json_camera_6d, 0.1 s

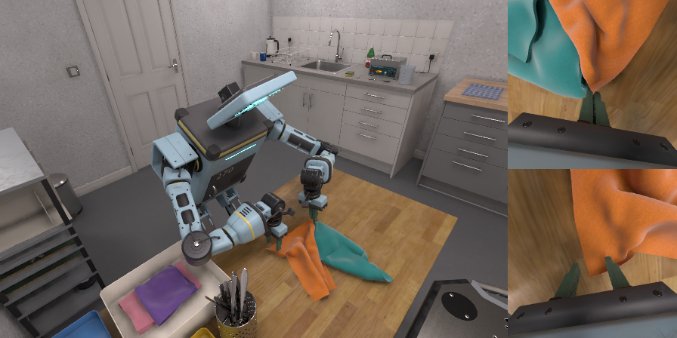R 81 306 1131, 5 84 53, 65 38 -66, 47. L 259 213 1190, 15 87 47, -73 -22 65, 2. Base. Camera 1651, -4 -84 -54
{"right": {"position": [0.081, 0.306, 1.131], "rotation": [0.756, -0.381, 0.532, 0.652, 0.375, -0.659], "gripper": 0.047}, "left": {"position": [0.259, 0.213, 1.190], "rotation": [-0.671, 0.437, -0.599, -0.726, -0.221, 0.651], "gripper": 0.002}, "base": [0.000, 0.000, 0.000]}

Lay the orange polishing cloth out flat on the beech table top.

{"right": {"position": [0.082, 0.315, 1.137], "rotation": [0.756, -0.383, 0.531, 0.652, 0.374, -0.659], "gripper": 0.047}, "left": {"position": [0.259, 0.213, 1.190], "rotation": [-0.671, 0.438, -0.599, -0.726, -0.221, 0.651], "gripper": 0.004}, "base": [0.000, 0.000, 0.000]}
